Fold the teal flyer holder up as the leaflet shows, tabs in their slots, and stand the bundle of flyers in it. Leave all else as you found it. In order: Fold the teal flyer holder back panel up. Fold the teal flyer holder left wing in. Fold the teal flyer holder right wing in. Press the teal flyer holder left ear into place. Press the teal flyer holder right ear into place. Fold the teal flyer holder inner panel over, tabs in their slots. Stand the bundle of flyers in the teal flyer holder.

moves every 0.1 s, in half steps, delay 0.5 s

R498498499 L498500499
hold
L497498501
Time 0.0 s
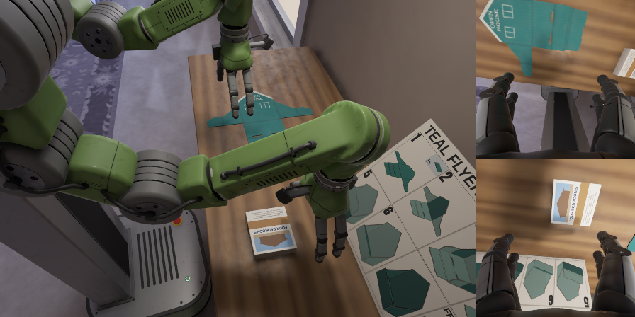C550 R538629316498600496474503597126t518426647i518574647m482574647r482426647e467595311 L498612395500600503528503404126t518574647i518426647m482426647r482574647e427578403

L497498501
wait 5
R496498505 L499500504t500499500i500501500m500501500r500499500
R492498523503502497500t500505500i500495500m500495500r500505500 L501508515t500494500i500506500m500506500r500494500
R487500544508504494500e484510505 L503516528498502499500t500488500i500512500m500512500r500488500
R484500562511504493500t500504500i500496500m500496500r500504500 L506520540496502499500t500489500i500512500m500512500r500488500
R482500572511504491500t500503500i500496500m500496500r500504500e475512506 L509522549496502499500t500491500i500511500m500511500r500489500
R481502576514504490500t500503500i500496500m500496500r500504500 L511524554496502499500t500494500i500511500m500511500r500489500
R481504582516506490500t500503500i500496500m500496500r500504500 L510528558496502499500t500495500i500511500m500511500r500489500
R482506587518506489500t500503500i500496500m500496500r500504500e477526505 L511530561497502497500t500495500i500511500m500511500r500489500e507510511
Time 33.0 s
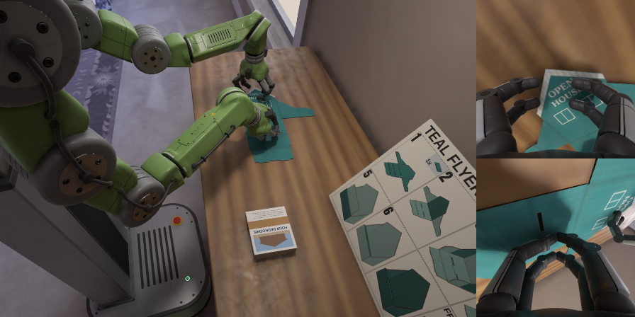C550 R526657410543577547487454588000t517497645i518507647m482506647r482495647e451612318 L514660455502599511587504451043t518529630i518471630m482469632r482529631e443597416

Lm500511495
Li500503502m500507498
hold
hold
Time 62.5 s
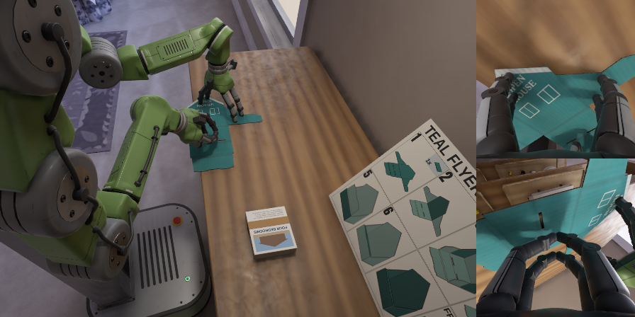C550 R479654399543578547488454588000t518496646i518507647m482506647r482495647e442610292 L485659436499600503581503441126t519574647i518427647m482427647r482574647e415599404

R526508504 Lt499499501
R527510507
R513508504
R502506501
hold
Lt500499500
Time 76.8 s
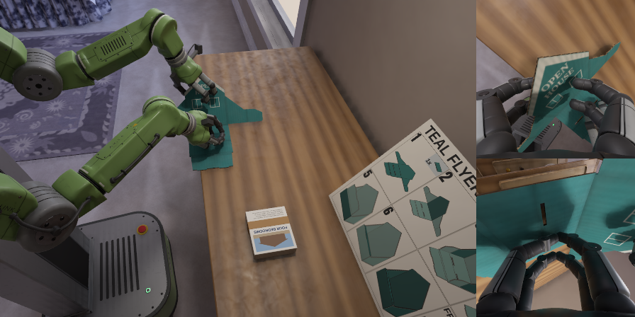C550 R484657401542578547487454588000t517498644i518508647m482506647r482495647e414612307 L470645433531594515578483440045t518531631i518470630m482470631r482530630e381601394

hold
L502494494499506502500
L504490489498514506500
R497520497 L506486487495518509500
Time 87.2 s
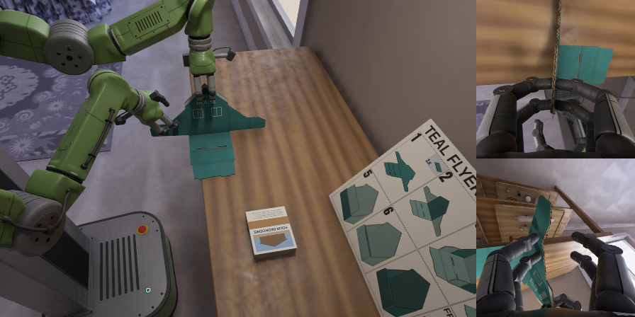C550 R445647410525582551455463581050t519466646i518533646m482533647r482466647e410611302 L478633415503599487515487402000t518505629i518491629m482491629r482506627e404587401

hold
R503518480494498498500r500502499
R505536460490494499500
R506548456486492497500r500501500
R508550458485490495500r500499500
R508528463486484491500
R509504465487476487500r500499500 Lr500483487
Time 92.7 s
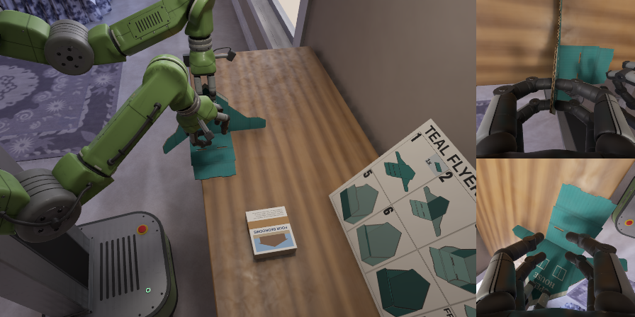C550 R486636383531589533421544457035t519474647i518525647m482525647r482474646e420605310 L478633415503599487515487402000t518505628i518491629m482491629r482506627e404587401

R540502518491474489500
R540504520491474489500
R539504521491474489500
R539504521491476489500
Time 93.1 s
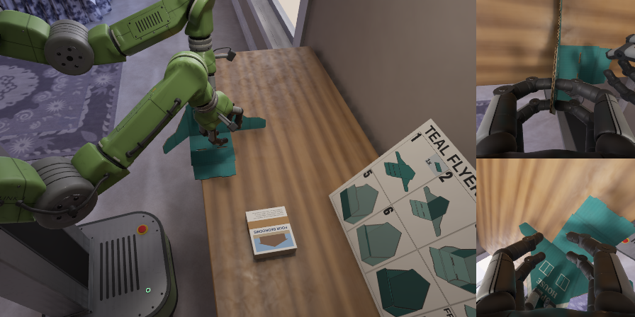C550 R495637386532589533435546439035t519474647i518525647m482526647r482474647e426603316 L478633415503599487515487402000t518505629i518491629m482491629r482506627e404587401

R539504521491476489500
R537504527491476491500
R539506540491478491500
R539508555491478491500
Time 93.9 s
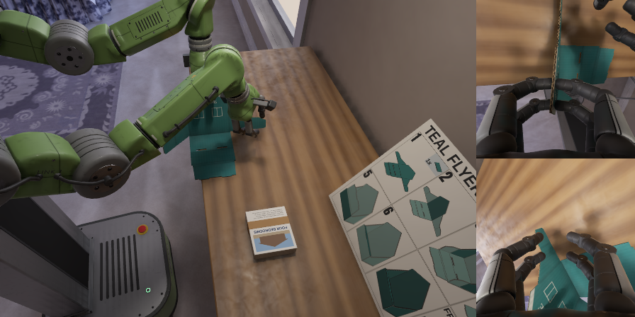C550 R513639397532589533471542414035t519474647i518525647m482526647r482474647e440596328 L478633415503599487515487402000t518505629i518491629m482491629r482506627e403587401

R504526514496490494500
R501536503
R499544497
R497544497
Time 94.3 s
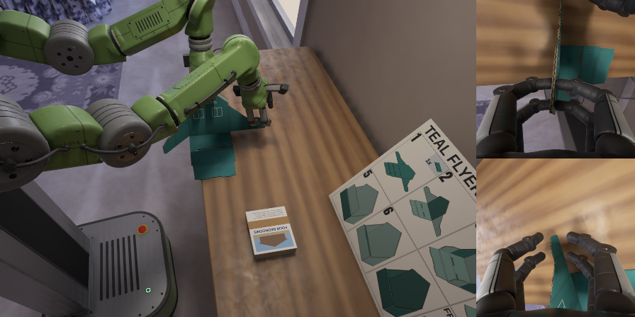C550 R521642410532590530488536407035t519474647i518525647m482526647r482474647e448587339 L478633415503599487515487402000t518505628i518491629m482491629r482506627e403587401

R498524499
R499508497
hold
hold
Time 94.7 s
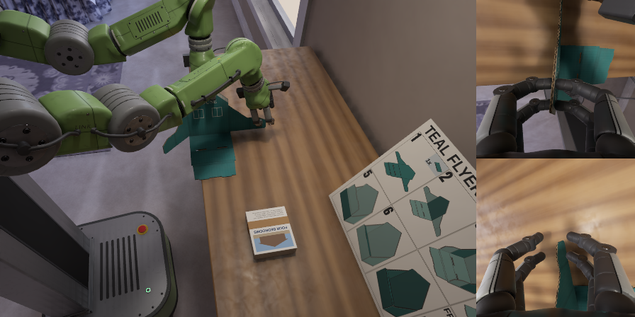C550 R522649413533590529495533406035t519474647i518525647m482526647r482474647e450587341 L478633415503599487515487402000t518505628i518491629m482491629r482506627e403587401

hold
hold
R494498479503506503500t500506500i500494500m500494500r500506500
R490500461504514506500t500511500i500489500m500488500r500511500
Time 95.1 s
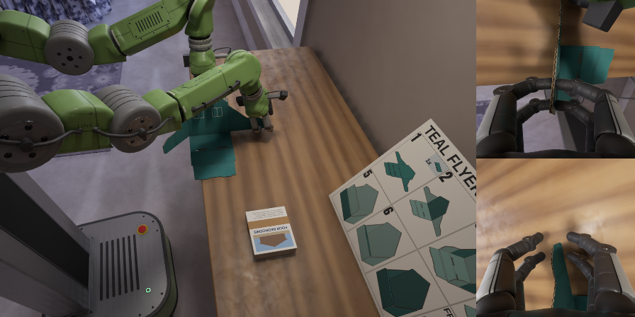C550 R522654413533590530495533406035t519474647i518525647m482526647r482474647e450587342 L478633415503599487515487402000t518505628i518491629m482491629r482506627e403587401

R490500459506520506500t500502499i500495499m500496499r500504499
R491498470506522506500t500506498i500489497m500490497r500510497
R491496476506522506500t500509496i500486494m500487494r500514494
R490496478508522507500t500511496i500485494m500485494r500516494
R488498479508524507500t500508498i500489496m500489496r500513496
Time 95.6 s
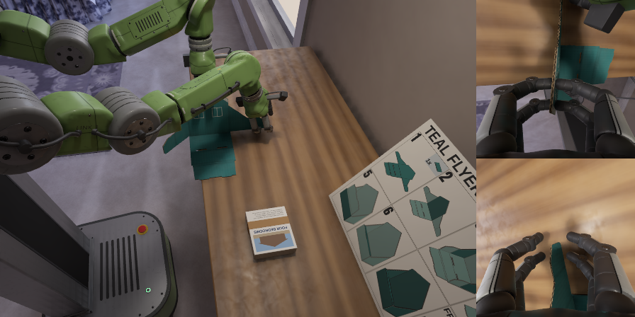C550 R521654410533590530491534406030t519477647i518523647m482523647r482476647e448590338 L478633415503599487515487402000t518505628i518491629m482491629r482506627e403587401

R486498479506526506500t500505499m500493498r500510497
R484498478506528508500m500493498
R482500479508528509500
R477502482508528509500
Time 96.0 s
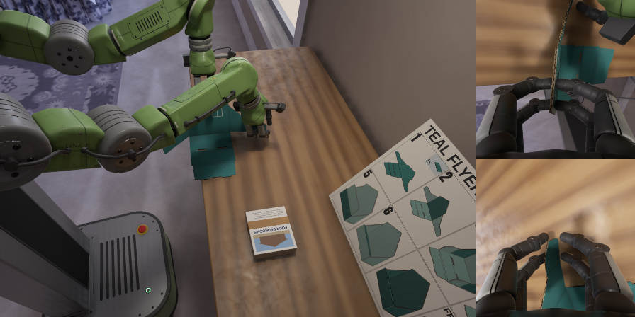C550 R519653404534590529474538411005t519487644i518509643m482510643r482488644e444594333 L478633415503599487515487402000t518505628i518491629m482491629r482506627e403587401

R474502483508528509500 Li499520487m499521486r499483487
R472502484508528509500 Lt501487491i499520487m499521486r499483487
R470504484509530509500 Li499520487m499521486r499483487
R469504485509532511500t500502500i500500501m500497499 L498506499i499520487m499521486r499483487
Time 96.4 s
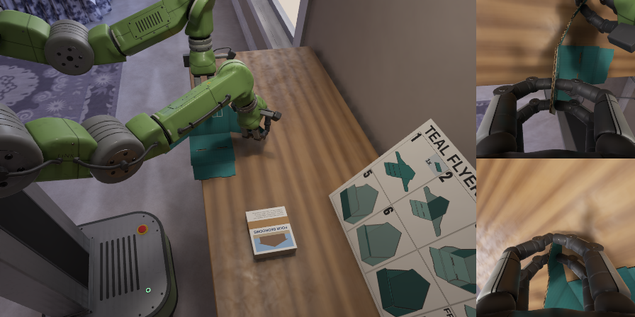C550 R517653399535590527455541421000t519492643i518502641m482507643r482489644e441597330 L478633415503599487515487402000t518505628i518491629m482491629r482506627e403587401

R466504489509532511500r500511495 Li499520487m499521485r499483487
R465506491511530510500t500501500i500502502m500499500r500510496
R466506493511530510500t499500500i500504503m500501501r500508497
R466504495511532512500t500498500i500506504m500504502r500506497 L501508498
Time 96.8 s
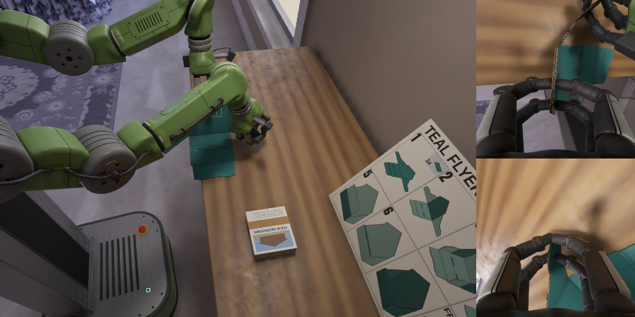C550 R513652394536590525436543436000t519491643i518501640m482504642r482488645e437599326 L478633415503599487515487402000t518505629i518491629m482491629r482506627e403587401

R463502498511532510500t500497501i500508504m500506502r500504498 L503506499
R461502498511530510500t500497501i500509505m500506502r500503498
R465500497511532510500t500497502i500513506m500508503r500501500
R500500500500498500500t500498502i500508504m500506503 L499506497
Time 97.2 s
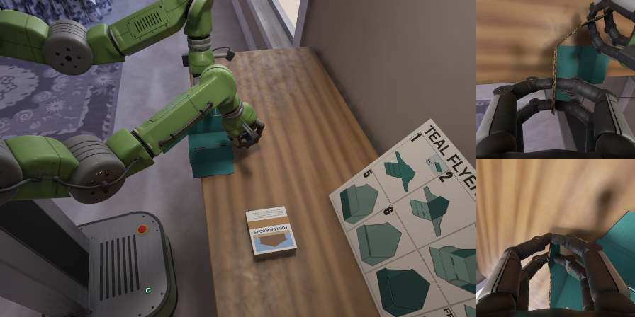C550 R507652391536590523420543458000t519491644i518500640m482503642r482487646e433602323 L477632415503599487515487402000t519505629i518491629m482491629r482506627e403587401

Rr500500501
R506500500i500501500
Rr500502500
Rr500503500
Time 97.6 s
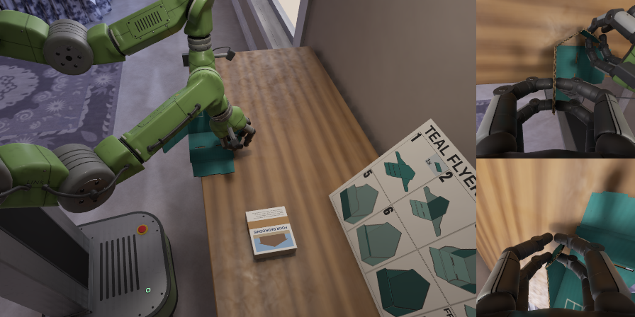C550 R500653390535591521409539483004t519488645i518508644m482509644r482487646e428604320 L477632415503599488515487402000t519505629i518491629m482491629r482506627e403587401

hold
R496500499502504501500r500504499
R492500497503510503500
R489500496505516504500
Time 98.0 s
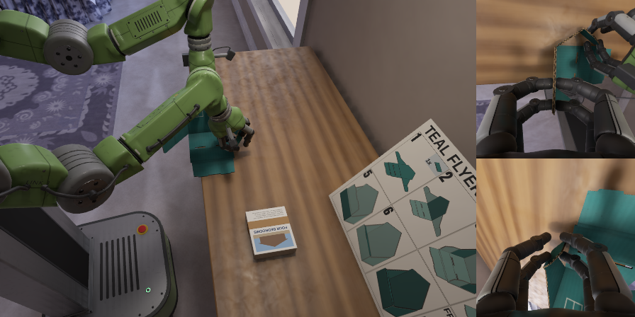C550 R501653390535591521410539479012t519486647i518514647m482514646r482484647e429604321 L477632415503599488515487402000t519505629i518491629m482491629r482506627e403587401

R487500496505518504500r500504498
R484502497506520506500
R482500496508522507500
R480500496508522507500
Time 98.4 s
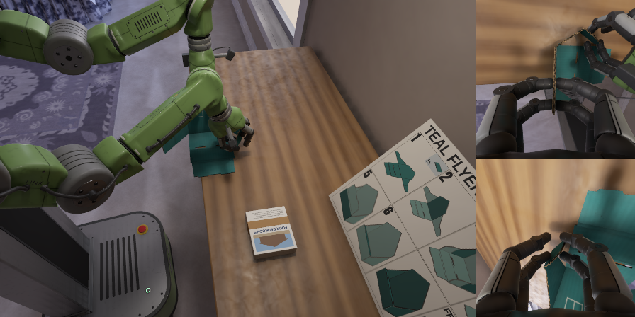C550 R501653390535591521410539481012t519486647i518514647m482514647r482485648e429604320 L477632415503599488515487402000t519505629i518491629m482491629r482506627e403587401

R480500496508524507500
R478500495508526507500
R476500496508526507500
R475500500510528508500
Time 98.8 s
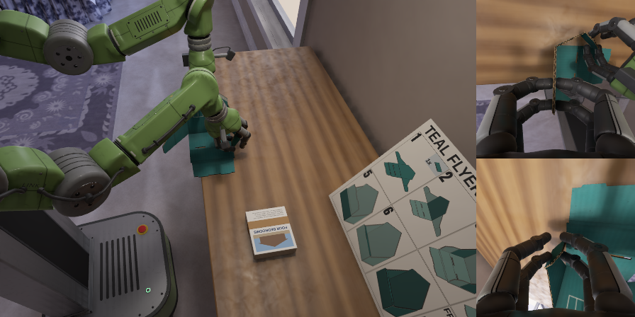C550 R498653389535592520407536497012t519486647i518514647m482514647r482486646e427605319 L477632415503599488515487402000t519505629i518491629m482491629r482506627e403587401

R472502501510530508500
R472502501511528506500r500502500
R472502503513528506500
R471500505515528507500 L499508497
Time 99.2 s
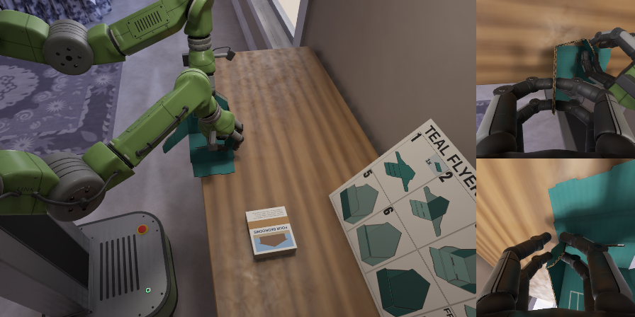C550 R493653388534592520406531517012t519486647i518514647m482514647r482487646e424606317 L477632415503599488515487402000t519505629i518491629m482491629r482506627e403587401

R470500507515528507500r500501500
R470502509515528507500 L499506497
R473502510515528507500
R477502513514526509500 Lt499487490m500521486
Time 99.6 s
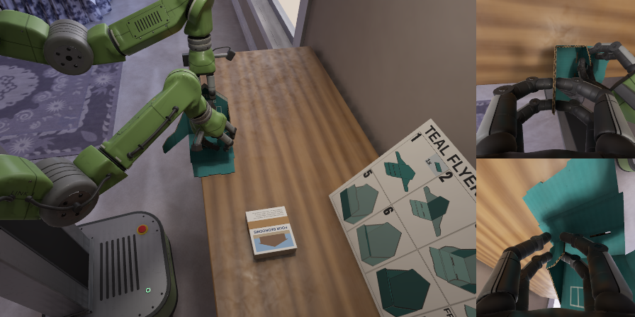C550 R487653389533592520411524539012t519486647i518514647m482514647r482487646e421607314 L477632415503599488515487402000t519505629i518491629m482491629r482506627e403587401

R477502511514526509500r500501499
R479500514515526507500
R480500515515524507500
R483500513515520507500
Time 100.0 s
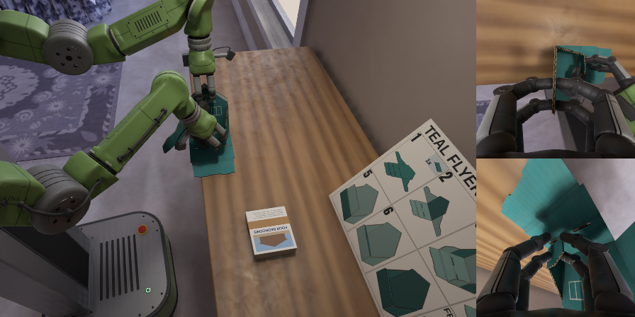C550 R481654391533592523421514560012t519486647i518514647m482514647r482486647e418608312 L477632415503599488515487402000t519505629i518491629m482491629r482506627e403587401

R483500513513518506500
R485500514512518508500r500502499
R487500513512518508500
R487500513511516506500
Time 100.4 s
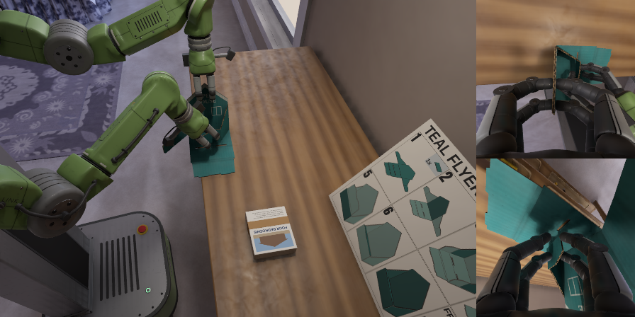C550 R476654394533591526435502576012t519486647i518514647m482514647r482486647e416609311 L478632415503599488515487402000t518505629i518491629m482491629r482506627e403587401

R490498511509512505500
R494498506505508504500
Rr500502500
R498500499502500501500
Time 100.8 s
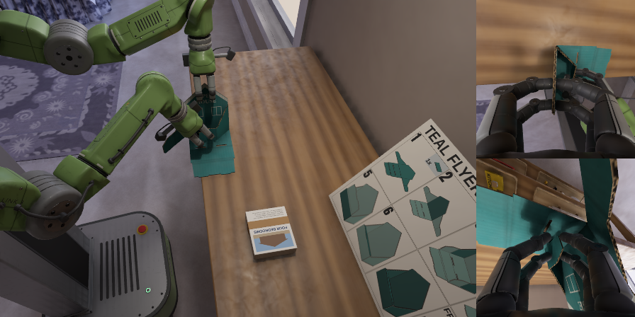C550 R473654398532590529447491584012t519486647i518514647m482514647r482486646e415609311 L478632415503599488515487402000t518505629i518491629m482491629r482506627e403587401

hold
hold
R504500495497494497500t500499500m500501500r500501500
R508498490493490496500t500493500i500506500m500507500r500494500
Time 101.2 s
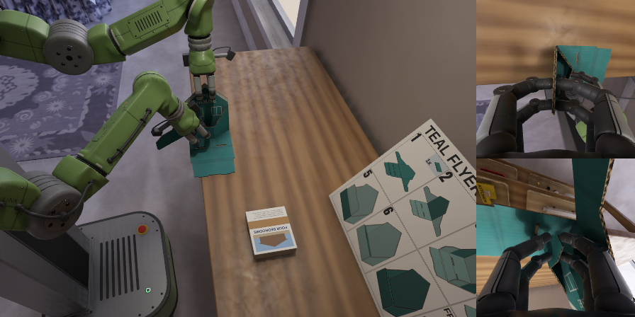C550 R471654400531590531455485588012t519486647i518514647m482514647r482486646e415609311 L478632415503599488515487402000t518505629i518491629m482491629r482506627e403587401

R513498487489486494500t500488500i500512500m500512500r500487500
R515498486488484492500r500485499
R516498484486482491500r500488499
R516498482486480491500r500492499
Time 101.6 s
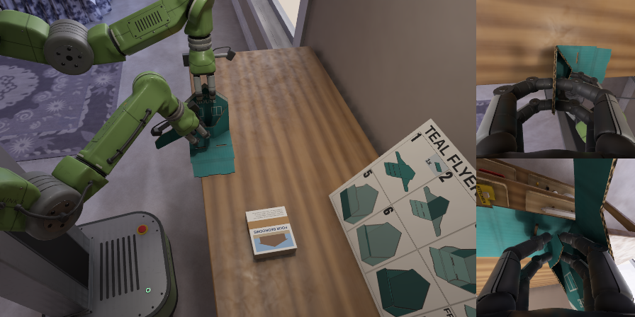C550 R471654400531590532454485588012t519486647i518514647m482514647r482486647e415609310 L478632415503599488515487402000t518505629i518491629m482491629r482506627e403587401

R518496483486476491500
R518498483486474491500r500502501
R518498485486472491500r500505501
R520498485485472493500
